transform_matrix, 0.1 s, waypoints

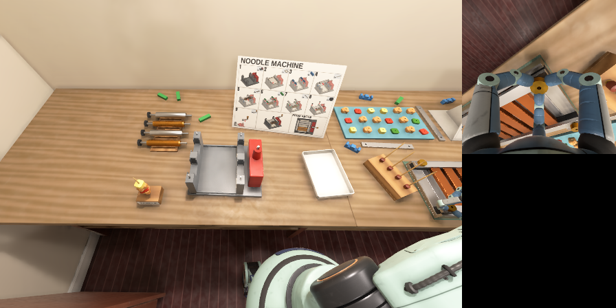R 233 -530 45, 0 0 -100, 90 43 0, 21, tips 0 -18 131, 16 9 131, -16 10 131. Base. Head 0 57. Camera 37 211 696, 54 0 -84, 0 -100 0
matrix: -0.430 0.903 0.000 0.233 0.903 0.430 -0.002 -0.530 -0.002 -0.001 -1.000 0.045; gripper: 0.021; thumb: 0.000 -0.018 0.131; index: 0.016 0.009 0.131; middle: -0.016 0.010 0.131
base: 0.000 0.000 0.000
head: 0.001 1.002

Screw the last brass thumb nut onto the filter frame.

matrix: 0.206 0.979 -0.001 0.234 0.979 -0.206 -0.002 -0.530 -0.002 -0.001 -1.000 0.044; gripper: 0.006; thumb: 0.000 -0.012 0.128; index: 0.007 0.006 0.126; middle: -0.007 0.004 0.126
head: 0.007 0.998
